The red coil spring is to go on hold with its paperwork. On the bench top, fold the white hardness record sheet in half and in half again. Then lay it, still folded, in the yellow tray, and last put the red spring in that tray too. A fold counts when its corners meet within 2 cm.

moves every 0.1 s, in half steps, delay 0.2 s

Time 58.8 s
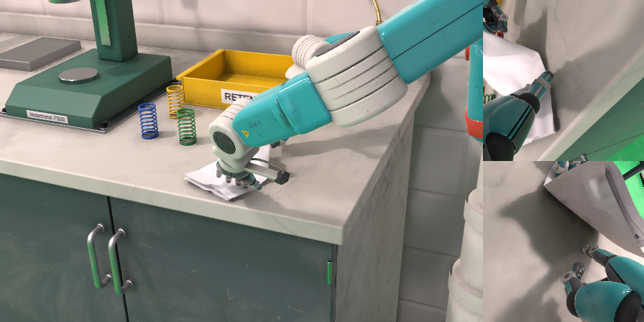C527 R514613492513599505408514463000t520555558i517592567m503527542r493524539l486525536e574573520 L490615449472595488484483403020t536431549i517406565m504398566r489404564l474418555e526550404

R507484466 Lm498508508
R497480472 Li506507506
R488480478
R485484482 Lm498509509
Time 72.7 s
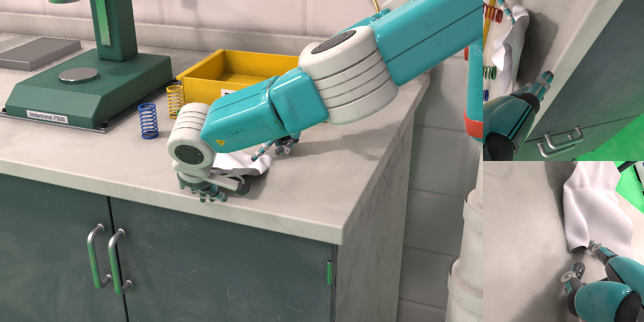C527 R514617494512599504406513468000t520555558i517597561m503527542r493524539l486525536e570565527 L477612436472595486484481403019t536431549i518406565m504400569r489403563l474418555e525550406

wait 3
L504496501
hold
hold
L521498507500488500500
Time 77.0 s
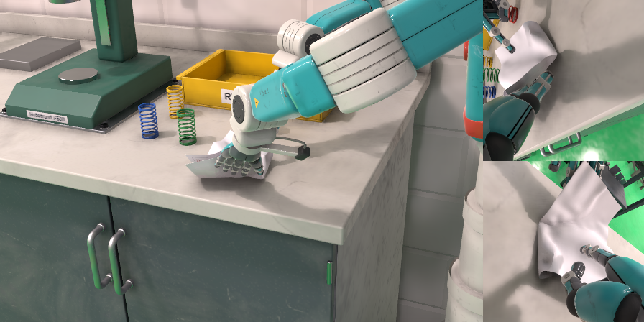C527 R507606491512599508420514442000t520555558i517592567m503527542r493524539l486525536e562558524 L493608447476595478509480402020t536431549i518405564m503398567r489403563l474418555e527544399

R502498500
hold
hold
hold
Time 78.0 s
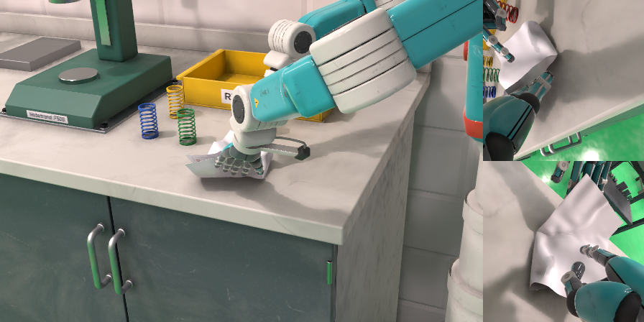C527 R506606490510599509423514437000t520555558i517592567m503527542r493524539l486525536e561557523 L493608447476595478509480402020t536431549i518405564m503398567r489403563l474418555e527544399

hold
R509508494
R513518490
R512522488
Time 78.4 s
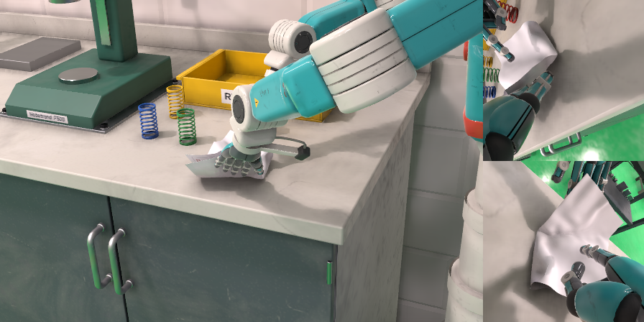C527 R506607489510599509423514437000t520555558i517592567m503527542r493524539l486525536e562558523 L493608447476595478509480402020t536431549i518405564m503398567r489403563l474418555e527544399

R509522491
R503524491
R499526496
R498522498
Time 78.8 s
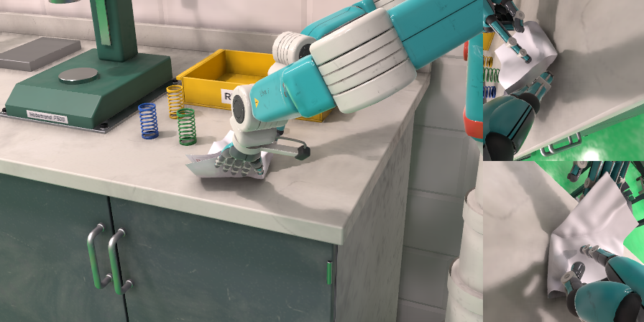C527 R507612487510599509423514437000t520555558i517592567m503527542r493524539l486525536e562560521 L493608447476595478509480402020t536431549i518405564m503398567r489403563l474418555e527544399

R500518500
R502514502
R504514501
hold
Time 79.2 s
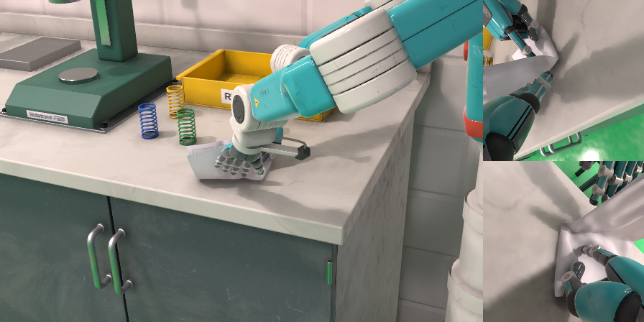C527 R506616487510599508423513437000t520555557i517595564m503527542r493524539l486525536e561562518 L494608447476595478509480402020t536431549i518405564m503398567r489403563l474418555e527544399

R504506501
hold
hold
hold
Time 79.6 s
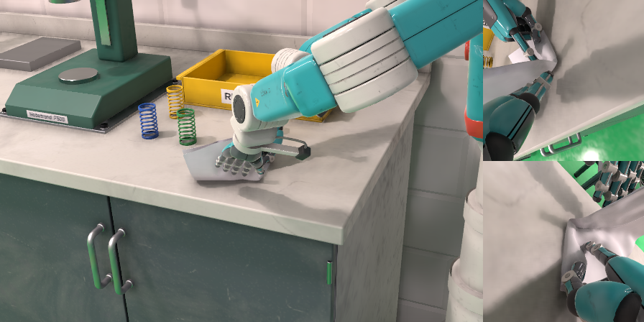C527 R506617487509599508423512437000t520555557i518596562m503527542r493524539l486525536e561562517 L494608447476595478509480402020t536431549i518405564m503398567r489403563l474418555e527544399

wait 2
R504494501
R504486499
R504474499502500498500
R508464501
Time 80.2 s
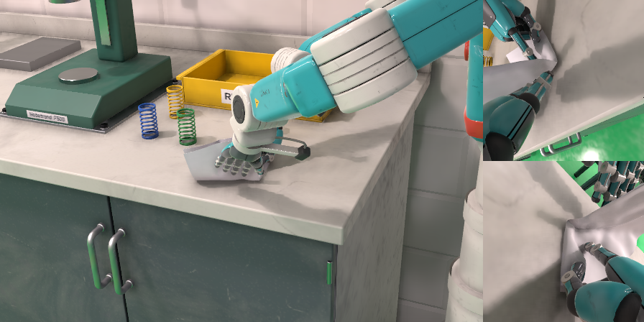C527 R506616487510599508423513437000t520555558i517594565m503527542r493524539l486525536e561562517 L493608447476595478509480402020t536431549i518405564m503398567r489403563l474418555e527544399

R515456504500502500500
R526458508500506500500
R538476512500512500500
R549496514500518498500e526498536
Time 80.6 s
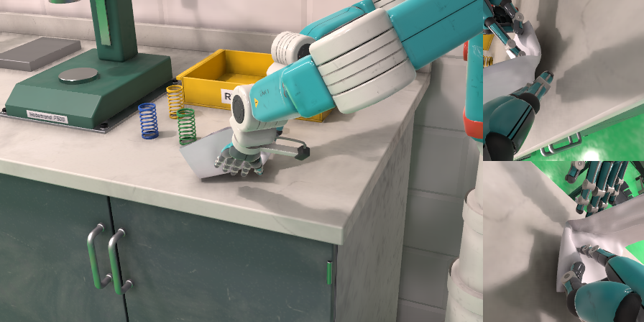C527 R508608487510599508422513439000t520555558i517592567m503527542r493524539l486525536e563559523 L493608447476595478509480402020t536431549i518405564m503398567r489403563l474418555e527544399

R551504512500520498500
R544504511500520500500
R530504507
R513502504500504500500
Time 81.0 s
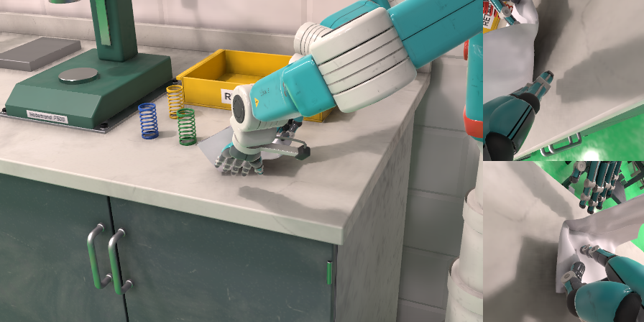C527 R518608490512599507414514451000t520555558i517592567m503527542r493524539l486525536e569560530 L494608447476595478509480402020t536431549i518405564m503398567r489403563l474418555e527544399

R504500501
hold
hold
Rt506490512
Rt515478518
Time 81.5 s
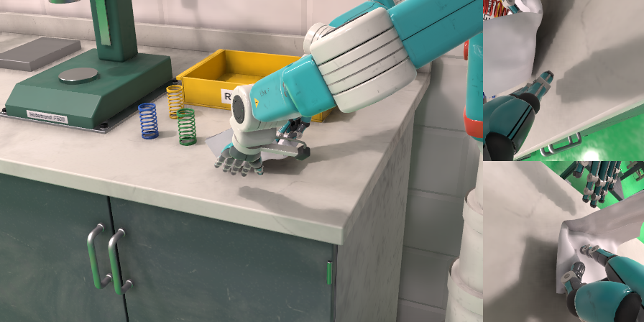C527 R518608490512599507414514451000t520555558i517592567m503527542r493524539l486525536e570560531 L493608447476595478509480402020t536431549i518405564m503398567r489403563l474418555e527544399

Rt518467517
Rt519469507
Rt520466497
Rt519470491
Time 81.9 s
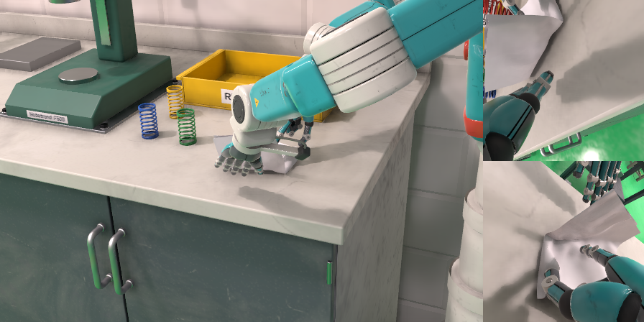C527 R518608490512599507414514451019t535531576i517592567m503527542r493524539l486525536e570560531 L493608447476595478509480402020t536431549i518405564m503398567r489403563l474418555e527544399

Rt517479488
Rt516491485
Rt515501484
Rt514505483
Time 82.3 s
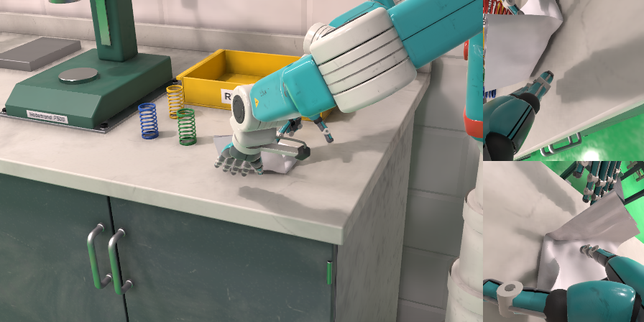C527 R518608490512599507414514451052t558498567i517592567m503527542r493524539l486525536e570560531 L493608447476595478509480402020t536431549i518405564m503398567r489403563l474418555e527544399

Rt512507482
Rt510508481
Rt507509481
R511494502502504498500t505507485
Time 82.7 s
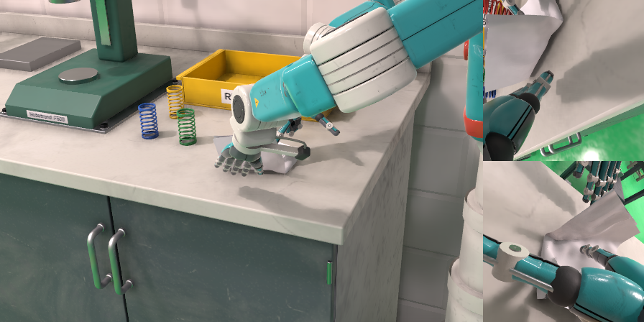C527 R518608490512599507414514451046t575504545i517592567m503527542r493524539l486525536e570560531 L493608447476595478509480402020t536431549i518405564m503398567r489403563l474418555e527544399

R525488506503512493500
R540488508505516491500t501502496
R546496511505516491500
R546504511505516491500
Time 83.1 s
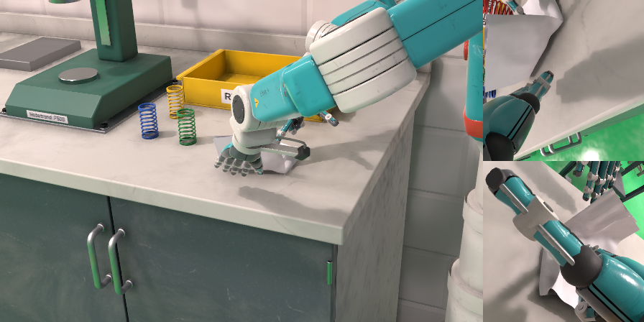C527 R521607491515599507412517456038t581512528i517592567m503527542r493524539l486525536e572560533 L493608447476595478509480402020t536431549i518405564m503398567r489403563l474418555e527544399

R544508511503514491500
R534506509501510494500
R519502505502506498500
hold
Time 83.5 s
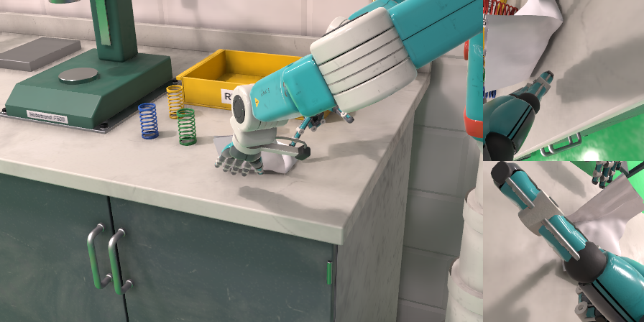C527 R530608493522597508409524466037t581513527i517592567m503527542r493524539l486525536e576561536 L493608447476595478509480402020t536431549i518405564m503398567r489403563l474418555e527544399

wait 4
R502500500
hold
hold
hold
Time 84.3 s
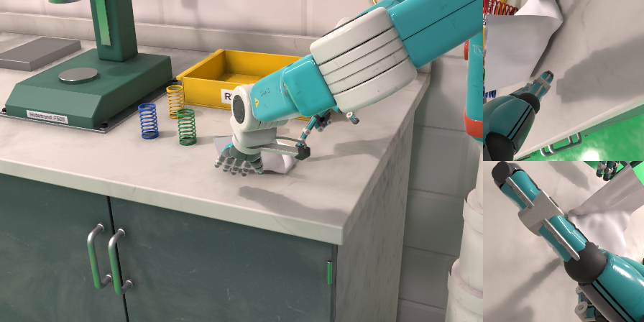C527 R531608494523597508408524468037t581513527i517592567m503527542r493524539l486525536e576561536 L493608447476595478509480402020t536431549i518405564m503398567r489403563l474418555e527544399

Rt495502514
Rt488507524
Rt484515526
Rt478522522
Rt470529512
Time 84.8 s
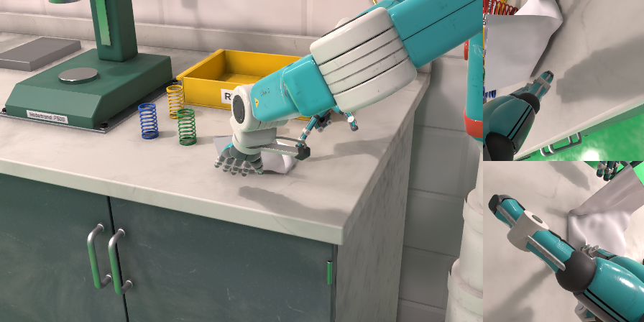C527 R531608494523597508408524468030t572519549i517592567m503527542r493524539l486525536e576561536 L493608447476595478509480402020t536431549i518405564m503398567r489403563l474418555e527544399

Rt466529500
Rt471520496
Rt480510494
Rt486503497
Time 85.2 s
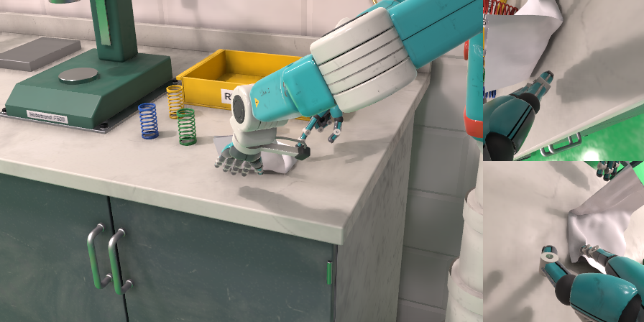C527 R531608494523597508408524468000t531553559i517592567m503527542r493524539l486525536e576561536 L493608447476595478509480402020t536431549i518405564m503398567r489403563l474418555e527544399

Rt492501499
hold
hold
R494500491
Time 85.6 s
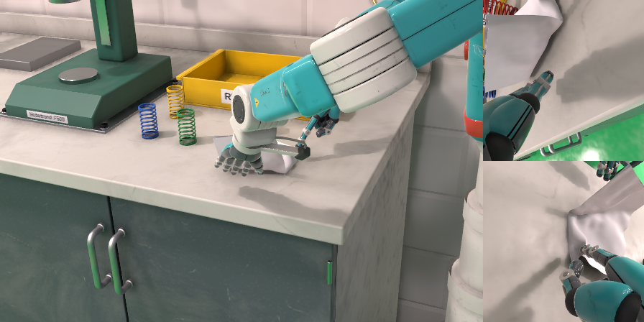C527 R531608494523597508408524468000t521555558i517592567m503527542r493524539l486525536e576561536 L493608447476595478509480402020t536431549i518405564m503398567r489403563l474418555e527544399

R489504480
R487514482
R488522490
R493524497
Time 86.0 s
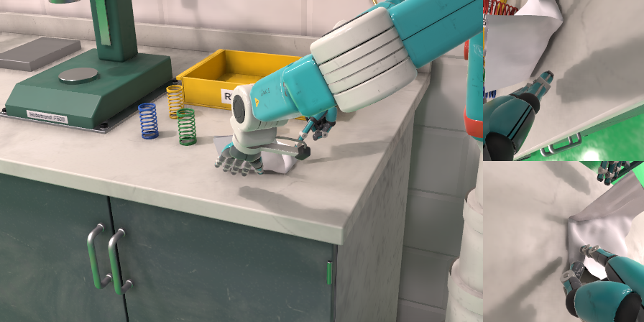C527 R529609491523597508408524468000t521555558i517592567m503527542r493524539l486525536e574562533 L493608447476595478509480402020t536431549i518405564m503398567r489403563l474418555e527544399

R498522502
R503520504
R505518503
R506512501i500497503
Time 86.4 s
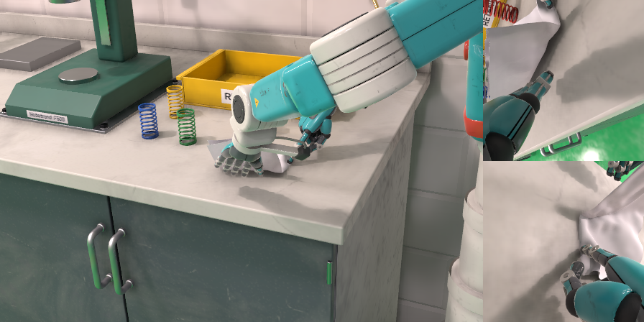C527 R528614491523597508408524468000t521555558i517594565m503527542r493524539l486525536e573564531 L494608447476595478509480402020t536431549i518405564m503398567r489403563l474418555e527544399

R504508501i499492508
Ri499486513
Ri500485514
Ri500485513
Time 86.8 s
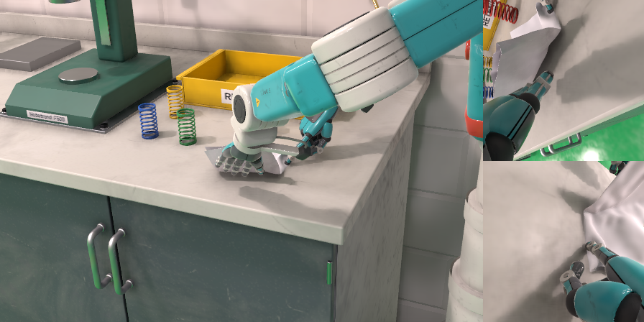C527 R528615490521597507408522468000t521555558i517596563m503527542r493524539l486525536e574565531 L494608447476595478509480402020t536431549i518405564m503398567r489403563l474418555e527544399

R506508501501500496500i500485513
Ri500484513
R507508503i501484513
R507502503
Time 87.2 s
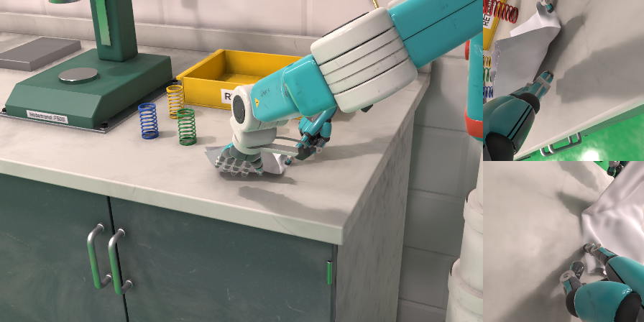C527 R527615490520598507408521468000t521555558i517595564m503527542r493524539l486525536e574565531 L494608447476595478509480402020t536431549i518405564m503398567r489403563l474418555e527544399

R507494503i502484513
R504486501i501484512
R505476503i499485510
R501474508i497493505
